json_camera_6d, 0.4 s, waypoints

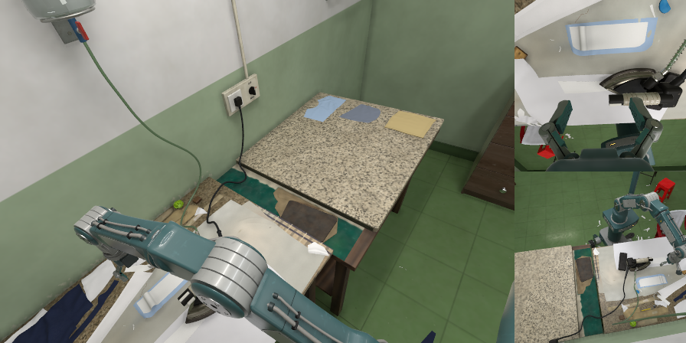R -327 266 705, 15 72 67, 66 -58 48, 70. Base. Camera 1636, -15 -73 -67
{"arm": {"position": [-0.327, 0.266, 0.705], "rotation": [-0.738, -0.373, 0.563, 0.659, -0.579, 0.480], "gripper": 0.070}, "base": [0.000, 0.000, 0.000]}

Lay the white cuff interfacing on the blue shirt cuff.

{"arm": {"position": [-0.285, 0.241, 0.684], "rotation": [-0.730, -0.377, 0.570, 0.664, -0.587, 0.463], "gripper": 0.069}, "base": [0.000, 0.000, 0.000]}
